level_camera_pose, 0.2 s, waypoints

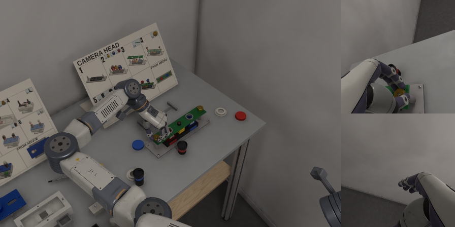R 438 822 396, 0 100 0, 95 0 30, 96, tips 15 -12 123, 21 106 124, 4 106 125, -13 107 122, -28 104 102. L -51 1018 867, 1 100 0, -94 1 35, 11, tips 24 -35 123, 24 -59 124, 6 -63 126, -10 -42 56, -22 -42 51. Base. Camera 1097, 0 72 70, 100 0 0
R609706349500600500595500530096t500500500i500500500m500500500r500500500l500500500 L487755467501600500406501535011t500500500i500500500m500500500r500500500l500500500 B500500500

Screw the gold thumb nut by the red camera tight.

L487755468500600500406500535001t491489496i499504499m500509497r500499499l501501500
